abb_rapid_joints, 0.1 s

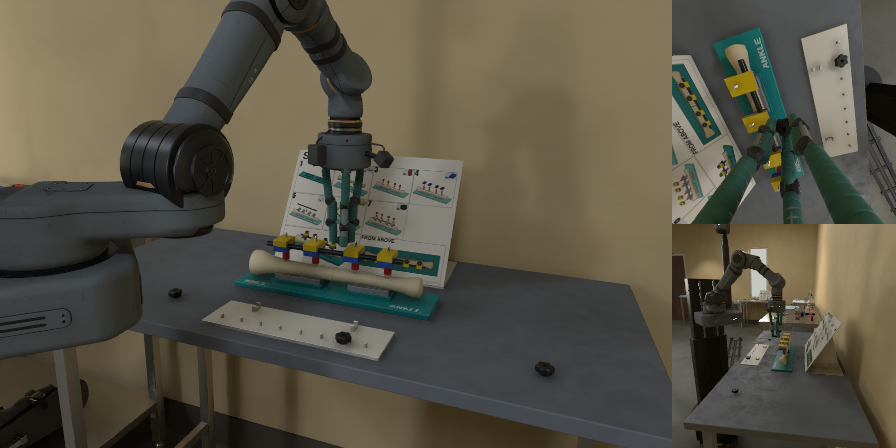R joints 13 -45 32 94 -17 63 -143, 545 172 995, 0 0 -100, -37 -93 0, 24. Torso joints 799. Base. Camera 109 -679 1273, 43 87 -26, 90 -44 2
MoveAbsJ [12.8,-44.8,32.3,94.2,-17.2,62.6,-143.2], vmax, fine, tool0;
g_MoveTo 23.6;
Set_torso [798.6];
Set_base [0.0,0.0,0.0];

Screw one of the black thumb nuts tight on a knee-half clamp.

MoveAbsJ [8.1,-47.3,32.9,91.8,-17.8,65.0,-153.9], vmax, fine, tool0;
g_MoveTo 13.9;
